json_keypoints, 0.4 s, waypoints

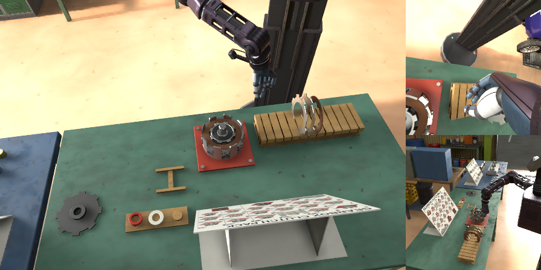R 460 -115 180, 55 0 -84, -77 40 -50, 11, tips 12 28 105, 20 52 106, 5 51 105, -8 33 55, -18 33 50. Base. Camera 1153 -117 912, -56 -17 -81, -20 98 -6
{"arm": {"points": [394.3, -114.2, 280.3, 471.7, -120.8, 187.5, 447.8, -108.3, 172.0], "thumb": [12.5, 27.6, 104.9], "index": [20.3, 51.5, 105.8], "middle": [5.3, 51.1, 105.3], "ring": [-8.0, 33.5, 55.1], "little": [-17.9, 32.6, 49.7]}, "base": [0.0, 0.0, 0.000]}

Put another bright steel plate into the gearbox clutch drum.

{"arm": {"points": [424.5, -48.3, 309.2, 467.5, -58.6, 196.5, 446.5, -36.2, 190.8], "thumb": [12.6, 27.6, 104.9], "middle": [5.3, 50.9, 105.3], "ring": [-8.0, 33.5, 54.8], "little": [-17.4, 32.7, 49.1]}, "base": [0.1, -0.1, 0.000]}
